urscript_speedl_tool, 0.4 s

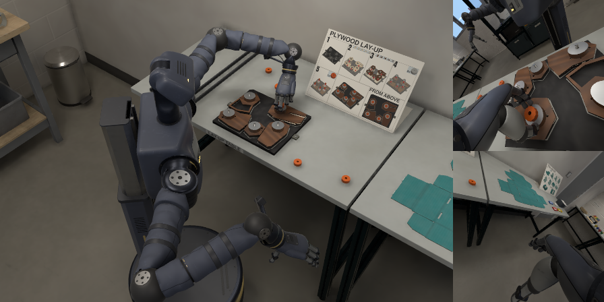R 141 1196 719, 0 100 0, 100 0 8, 96, tips 15 -12 123, 21 106 124, 4 106 125, -13 107 122, -28 104 102. L 173 1287 1506, 0 100 1, 32 -1 95, 38, tips 15 -20 124, 23 -73 125, 6 -73 125, -10 -41 64, -22 -40 57. Base. Camera 1351, -3 72 69, 100 4 0

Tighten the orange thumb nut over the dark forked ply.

speedl(in_tool([0.000, 0.000, 0.000, 0.00, 0.00, 0.00]), a=5) # right
rq_move(0) # right
set_thumb([0.000, 0.000, 0.000]) # right
set_index([0.000, 0.000, 0.000]) # right
set_middle([0.000, 0.000, 0.000]) # right
set_ring([0.000, 0.000, 0.000]) # right
set_little([0.000, 0.000, 0.000]) # right
speedl(in_tool([0.001, 0.001, 0.000, 0.01, 0.01, -2.04]), a=5) # left
rq_move(155) # left
set_thumb([0.000, 0.000, 0.000]) # left
set_index([0.000, 0.000, 0.000]) # left
set_middle([0.000, 0.000, 0.000]) # left
set_ring([0.000, 0.002, 0.004]) # left
set_little([0.002, 0.001, 0.004]) # left
set_base([0.000, 0.000, 0.000])
